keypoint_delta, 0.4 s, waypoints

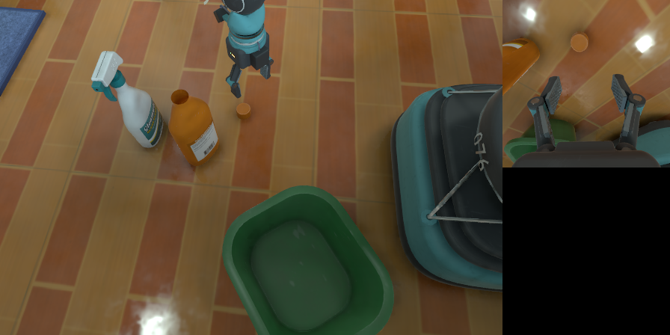R -26 566 439, 0 100 -1, 80 0 61, 70. Camera 711, -4 92 38, 100 4 0

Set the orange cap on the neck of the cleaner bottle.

R480569510511501488484500516
